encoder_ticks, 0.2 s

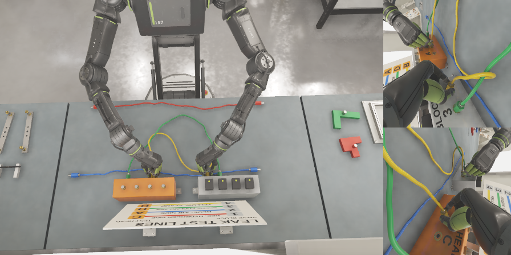R joints 60 20 -55 60 73 -49 -83, 679 -94 56, 63 -6 -77, -1 100 -8, 2, tips 18 35 124, 16 59 125, 7 45 62, -10 43 55, -22 42 51. L joints 65 28 -69 62 83 -38 -83, 684 125 56, 68 7 -73, -2 100 8, 3, tips 19 -34 123, 16 -59 125, 7 -45 63, -10 -43 56, -22 -42 51. Torso joints 451. Base. Camera 937 58 1140, -39 1 -92, 4 100 -1
2729,2281,1419,2726,2878,1495,1107,2,18,35,124,16,59,125,7,45,62,-10,43,55,-22,42,51,2782,2362,1263,2759,2991,1612,1107,3,19,-34,123,16,-59,125,7,-45,63,-10,-43,56,-22,-42,51,451,0,0,2048

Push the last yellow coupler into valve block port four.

2734,2275,1422,2705,2879,1503,1094,0,20,70,106,23,24,105,7,45,63,-10,43,56,-22,42,51,2784,2352,1269,2730,2999,1617,1085,0,20,-69,106,23,-23,106,7,-45,63,-10,-43,56,-21,-41,52,451,0,0,2048
